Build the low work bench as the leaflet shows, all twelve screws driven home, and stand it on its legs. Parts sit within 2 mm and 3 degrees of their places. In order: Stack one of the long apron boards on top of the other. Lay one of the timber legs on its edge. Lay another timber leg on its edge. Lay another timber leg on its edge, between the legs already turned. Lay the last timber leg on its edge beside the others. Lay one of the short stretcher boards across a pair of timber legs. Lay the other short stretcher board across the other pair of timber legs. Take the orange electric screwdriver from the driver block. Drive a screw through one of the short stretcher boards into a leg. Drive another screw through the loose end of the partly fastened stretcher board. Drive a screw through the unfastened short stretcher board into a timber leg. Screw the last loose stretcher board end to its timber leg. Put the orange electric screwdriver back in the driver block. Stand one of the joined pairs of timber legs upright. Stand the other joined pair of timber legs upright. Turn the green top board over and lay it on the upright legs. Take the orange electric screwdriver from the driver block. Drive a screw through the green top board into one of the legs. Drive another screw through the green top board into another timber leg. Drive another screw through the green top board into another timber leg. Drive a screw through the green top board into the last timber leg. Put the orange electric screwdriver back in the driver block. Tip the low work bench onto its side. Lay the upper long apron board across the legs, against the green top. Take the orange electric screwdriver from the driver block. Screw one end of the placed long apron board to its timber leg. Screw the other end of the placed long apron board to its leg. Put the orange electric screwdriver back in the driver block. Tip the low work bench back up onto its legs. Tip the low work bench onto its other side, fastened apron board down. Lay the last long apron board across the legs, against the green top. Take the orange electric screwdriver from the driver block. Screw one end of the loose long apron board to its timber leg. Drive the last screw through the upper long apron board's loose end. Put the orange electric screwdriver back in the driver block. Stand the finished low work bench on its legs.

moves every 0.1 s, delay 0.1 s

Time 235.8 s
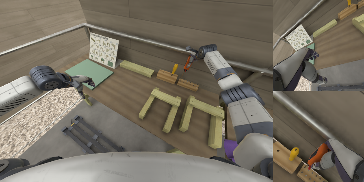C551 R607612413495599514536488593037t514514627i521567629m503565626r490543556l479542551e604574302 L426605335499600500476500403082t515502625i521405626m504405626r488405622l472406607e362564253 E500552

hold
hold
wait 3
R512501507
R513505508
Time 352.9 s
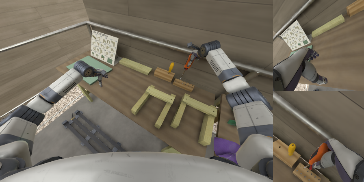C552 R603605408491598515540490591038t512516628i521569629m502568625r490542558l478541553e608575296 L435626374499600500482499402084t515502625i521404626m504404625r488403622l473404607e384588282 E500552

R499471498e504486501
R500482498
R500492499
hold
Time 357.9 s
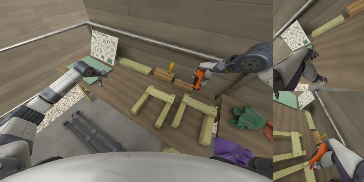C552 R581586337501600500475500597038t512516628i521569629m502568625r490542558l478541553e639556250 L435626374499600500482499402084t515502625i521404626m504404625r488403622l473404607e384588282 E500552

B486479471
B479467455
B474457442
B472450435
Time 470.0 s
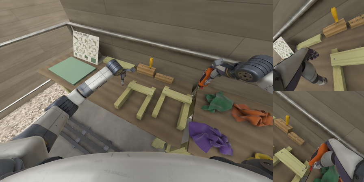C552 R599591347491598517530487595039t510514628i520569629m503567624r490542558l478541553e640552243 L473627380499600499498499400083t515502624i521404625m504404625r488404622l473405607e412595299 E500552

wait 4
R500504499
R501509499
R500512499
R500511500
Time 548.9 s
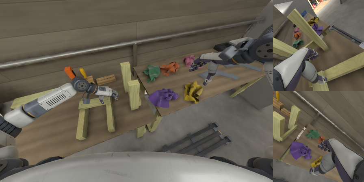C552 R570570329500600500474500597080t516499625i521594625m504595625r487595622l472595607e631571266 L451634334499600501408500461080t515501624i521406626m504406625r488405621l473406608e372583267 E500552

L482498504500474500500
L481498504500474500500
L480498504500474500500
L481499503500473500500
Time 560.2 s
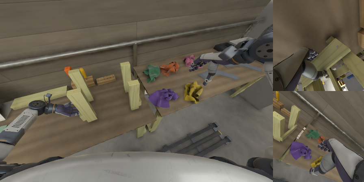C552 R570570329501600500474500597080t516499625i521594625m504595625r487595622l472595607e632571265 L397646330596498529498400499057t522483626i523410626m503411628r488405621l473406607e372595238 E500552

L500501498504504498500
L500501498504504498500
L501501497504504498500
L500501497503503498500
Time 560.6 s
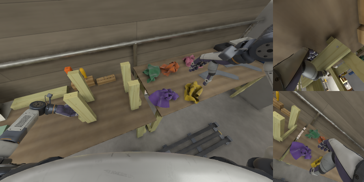C552 R570570329501600500474500597080t516499625i521594625m504595625r487595622l472595607e632571265 L396647330597494523496400494057t522483626i523410626m503411628r488405621l473406607e373597240 E500552

L500500498503502498500
L500499499
hold
hold
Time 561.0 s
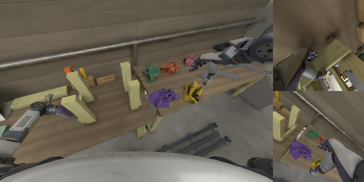C552 R570570329501600500474500597080t516499625i521594625m504595625r487595622l472595607e632571265 L396648329598493521494401491057t522483626i523410626m503411628r488405621l473406607e374598241 E500552

hold
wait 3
L500498500500500499500
hold
L500498499499499499500
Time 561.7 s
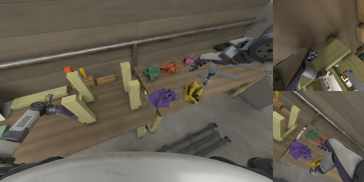C552 R570570329501600500474500597080t516499625i521594625m504595625r487595622l472595607e632571265 L396648329598493521494401492057t522483626i523410626m503411628r488405621l473406607e374598241 E500552

hold
hold
hold
hold
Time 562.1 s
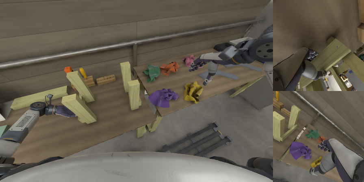C552 R570570329501600500474500597080t516499625i521594625m504595625r487595622l472595607e632571265 L396648329597493522494400493057t522483626i523410626m503411628r488405621l473406607e374598241 E500552

hold
hold
hold
hold
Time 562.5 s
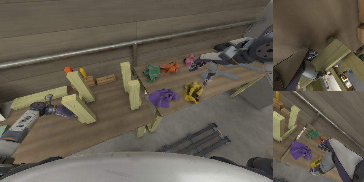C552 R570570329501600500474500597080t516499625i521594625m504595625r487595622l472595607e632571265 L396648329597493522494400493057t522483626i523410626m503411628r488405621l473406607e374598241 E500552

hold
hold
L501500499
L501502499
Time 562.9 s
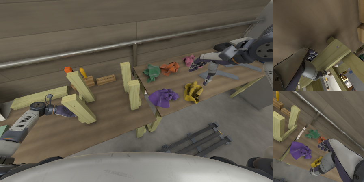C552 R570570329501600500474500597080t516499625i521594625m504595625r487595622l472595607e632571265 L396648329597493522494400493057t522483626i523410626m503411628r488405621l473406607e374598241 E500552

L501504499
L501502500
L501501500
hold
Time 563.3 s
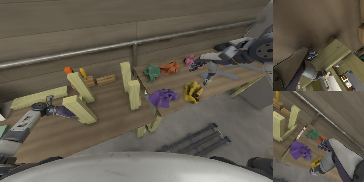C552 R570570329501600500474500597080t516499625i521594625m504595625r487595622l472595607e632571265 L396650329597493522494400493057t521483626i523410626m503411628r488405621l473406607e375599241 E500552

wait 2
L501498500
L500496500
L500495500
L500495500
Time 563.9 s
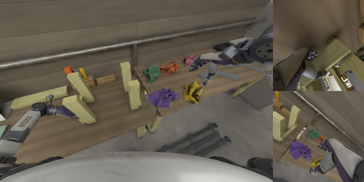C552 R570570329501600500474500597080t516499625i521594625m504595625r487595622l472595607e632571265 L396649329597493522495400493057t522483626i523410626m503411628r488405621l473406607e375599241 E500552

L500496500
L499497500
hold
hold
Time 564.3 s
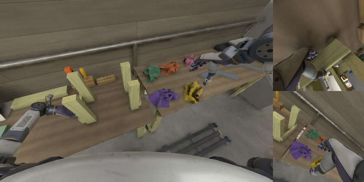C552 R570570329501600500474500597080t516499625i521594625m504595625r487595622l472595607e632571265 L396649329597493522494400493057t522483626i523410626m503411628r488405621l473406607e374598241 E500552

L501499500
L501500500
L501501500
L501501500
hold
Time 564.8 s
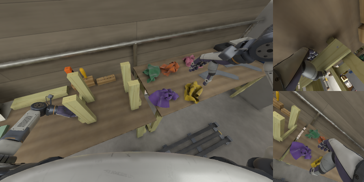C552 R570570329501600500474500597080t516499625i521594625m504595625r487595622l472595607e632571265 L396649329597493522494400493057t522483626i523410626m503411628r488405621l473406607e375599242 E500552

hold
hold
L501501499500500500500t500468492i500520500m501517498
Lt500489499i500507501m500506500l500499500
L501502500t500501500i500499500m500499500r500499500
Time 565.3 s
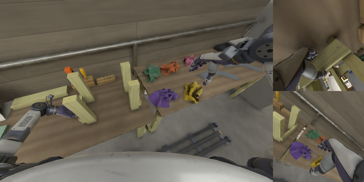C552 R570570329501600500474500597080t516499625i521594625m504595625r487595622l472595607e631571266 L396650329597493522495400493058t522483626i524410626m503411628r488405621l473406607e375599242 E500552

L502503500t500502500i500497500m500496500r500496500l500497499
Lt500504499i500495500m500494500r500494500l500496498
Lt497520498i499486499m500486499r500489500l499491496
Lt494520498i498492500m501492498r500493500l499495497
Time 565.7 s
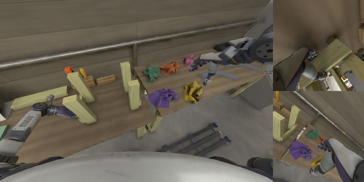C552 R570570329501600500474500597080t516499625i521594625m504595625r487595622l472595607e631571266 L396650330597493522494400493069t522489625i524405626m503406628r488400622l473403606e375599242 E500552

L499500500t494512499i498500500m501499498r500499500l499498499
L497500499t496500499i499508500m501507498r500506500l500502501
L494499498t498496500i499505500r500508500l500503502
L489499497i500503499r500508500
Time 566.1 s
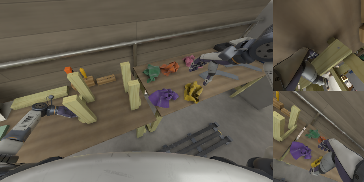C552 R570570329501600500474500597080t516499625i521594625m504595625r487595622l472595607e631571266 L396651329597493522494400493087t516504624i522403626m504403626r488398622l473402606e375599242 E500552

L484497495
L478491492i500501500r500502500
L473483489t500499500
L470472488501501501500
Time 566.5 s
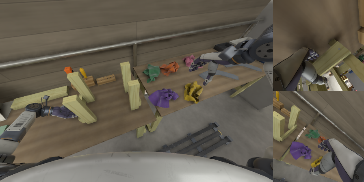C552 R570570329501600500474500597080t516499625i521594625m504595625r487595622l472595607e631571265 L388648327597493522494400493081t515501624i521406625m504406625r488405622l473404607e374598242 E500552

L471463489503503502500
L477460492505506505500
L485460496508509508500
L491462500511512511500
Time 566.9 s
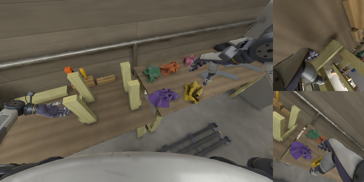C552 R570570329501600500474500597080t516499625i521594625m504595625r487595622l472595607e631571266 L378634323599497516499401488080t515500624i521406626m504406625r488405622l473404607e368589239 E500552

L495464503513515513500
L497464503514516514500e489474501
L498464503514516515500
L499463502514516515500
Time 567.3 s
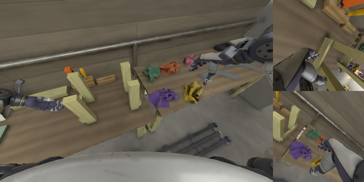C552 R570570329501600500474500597080t516499625i521594625m504595625r487595622l472595607e631571266 L376620323599514497513406469080t515500624i521406626m504406625r488405622l473404607e364579239 E500552

L500464503514516515500
L500464503515517515500
L500464503515517515500
L499464501514516514500
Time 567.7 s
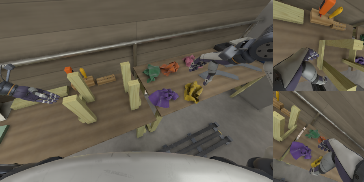C552 R570570329501600500474500597080t516499625i521594625m504595625r487595622l472595607e631571266 L375606323590538480522418447080t515500624i521406626m504406625r488405622l473404607e360569239 E500552

L500464501514516514500
L503466500514516515500
L508468500514516515500
L516471501514516515500
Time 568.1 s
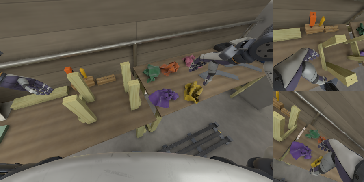C552 R570570329501600500474500597080t516499625i521594625m504595625r487595622l472595607e631571266 L375592323574560471523436427080t515500624i521406626m504406625r488405622l473404607e359562238 E500552

L525475502515517515500
L535480502515517514500
L541483502514516514500
L544484503514516514500
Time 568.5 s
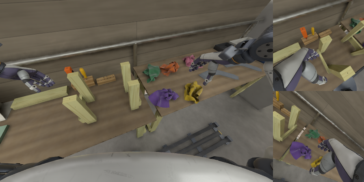C552 R570570329501600500474500597080t516499625i521594625m504595625r487595622l472595607e631571266 L386583324552580470515457411080t515500624i521406626m504406625r488405622l473404607e359562238 E500552

L545484504514516515500
L546484506514516515500
L547483506514516514500
L547484505515516514500e503439504
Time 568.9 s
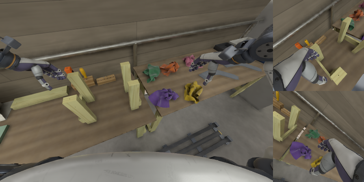C552 R570570329501600500474500597080t516499625i521594625m504595625r487595622l472595607e631571266 L403577326527594478501477403080t515500624i521406626m504406625r488405622l473404607e358552239 E500552

L547487504514516513500e507444508
L544489502513515512500e509452509
L537491501511512510500e510462510
L525492501508508507500e508473507
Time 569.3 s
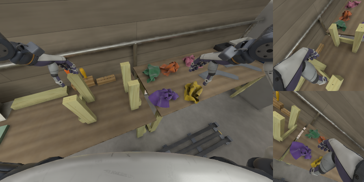C552 R570570329501600500474500597080t516499625i521594625m504595625r487595622l472595607e631571266 L419573328507599491484492402080t515501624i521406626m504406625r488405622l473404607e360529242 E500552

L516494501506506505500
L508496501
hold
hold
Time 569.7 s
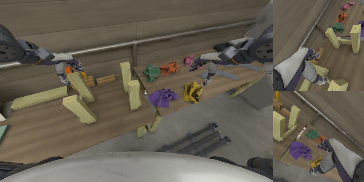C552 R570570329501600500474500597080t516499625i521594625m504595625r487595622l472595607e631571266 L426570329498600500475499403080t515501624i521406626m504406625r488405622l473404607e363520244 E500552

hold
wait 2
L499501500
hold
hold
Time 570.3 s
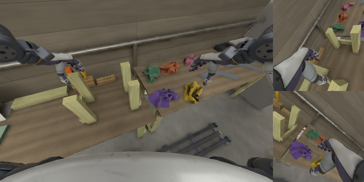C552 R570570329501600500474500597080t516499625i521594625m504595625r487595622l472595607e631571266 L426570329499600500476499403080t515501624i521406626m504406625r488405622l473404607e363520244 E500552

hold
hold
L499500500
L496500500500499500500
L492499499500498500500
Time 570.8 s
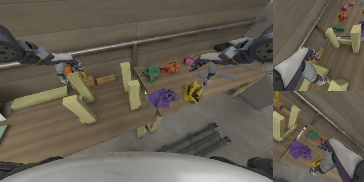C552 R570570329501600500474500597080t516499625i521594625m504595625r487595622l472595607e631571265 L426571329499600500476499403080t515501624i521406626m504406625r488405622l473404607e363521244 E500552

L488498498501497500500e496510491
L486498497501496499500e496512489
L484499496500495499500e495515489
L484500496500495499500e494520490
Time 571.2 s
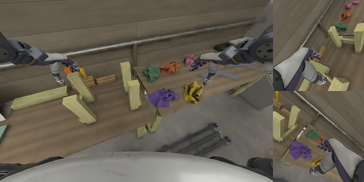C552 R570570329501600500474500597080t516499625i521594625m504595625r487595622l472595607e631571266 L421570328500600501480501402080t515501624i521406626m504406625r488405622l473404607e361524241 E500552

L484501496500495499500e494523491
L486502497500496498500e495526494
L489503497500497498500e495528495
L493504497500498498500e496530499
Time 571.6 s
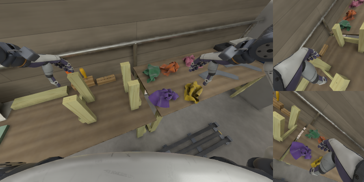C552 R570570329500600500474500597080t516499625i521594625m504595625r487595622l472595607e631571266 L415570326502600501486501401080t515501624i521406626m504406625r488405622l473404607e359534237 E500552

L497504498e498529506
L502503500499500499500
L505504501499501499500e500529515
L509503503499502499500e501524518
